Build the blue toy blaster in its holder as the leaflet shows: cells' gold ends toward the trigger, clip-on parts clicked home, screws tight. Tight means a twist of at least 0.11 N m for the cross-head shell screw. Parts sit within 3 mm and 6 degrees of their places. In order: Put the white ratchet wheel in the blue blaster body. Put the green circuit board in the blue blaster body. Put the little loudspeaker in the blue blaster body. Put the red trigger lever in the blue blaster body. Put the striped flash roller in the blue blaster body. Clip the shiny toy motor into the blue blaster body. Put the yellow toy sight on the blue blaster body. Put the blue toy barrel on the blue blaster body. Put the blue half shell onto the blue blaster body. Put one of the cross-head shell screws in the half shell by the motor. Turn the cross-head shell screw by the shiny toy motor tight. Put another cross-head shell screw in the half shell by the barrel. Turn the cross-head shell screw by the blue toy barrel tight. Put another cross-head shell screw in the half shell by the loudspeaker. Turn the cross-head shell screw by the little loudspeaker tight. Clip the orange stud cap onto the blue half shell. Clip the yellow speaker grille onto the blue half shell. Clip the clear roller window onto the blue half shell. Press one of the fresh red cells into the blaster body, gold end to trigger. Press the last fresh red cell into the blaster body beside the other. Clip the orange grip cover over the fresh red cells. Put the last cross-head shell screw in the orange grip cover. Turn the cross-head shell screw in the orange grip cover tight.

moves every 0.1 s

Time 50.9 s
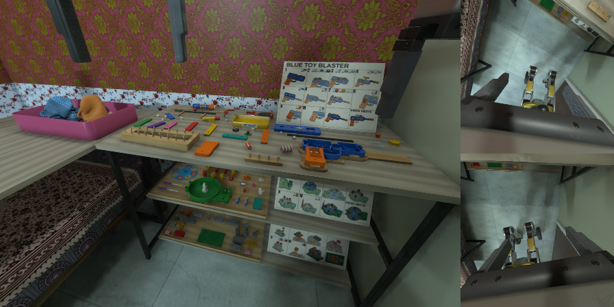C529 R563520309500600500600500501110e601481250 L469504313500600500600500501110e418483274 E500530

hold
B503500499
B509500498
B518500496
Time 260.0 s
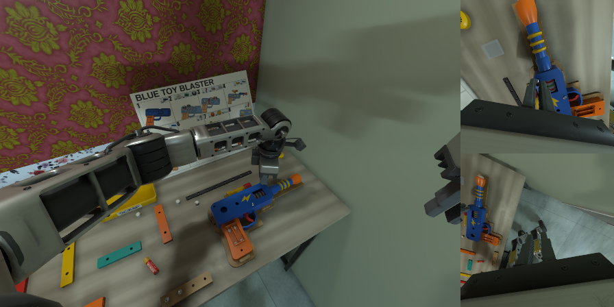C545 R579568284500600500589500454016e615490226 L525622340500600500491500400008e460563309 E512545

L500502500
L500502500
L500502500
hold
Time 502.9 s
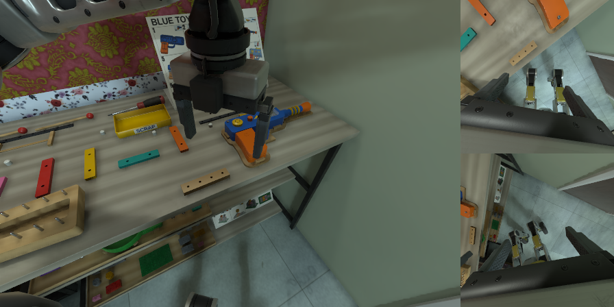C545 R580525284500600500589500454110e608478218 L496551308500600500592500461110e425510312 E512545

hold
hold
hold
hold
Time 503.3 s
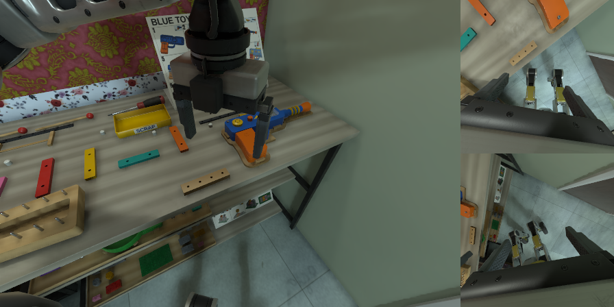C545 R580525284500600500589500454110e608478218 L496551308500600500592500461110e425510312 E512545

done
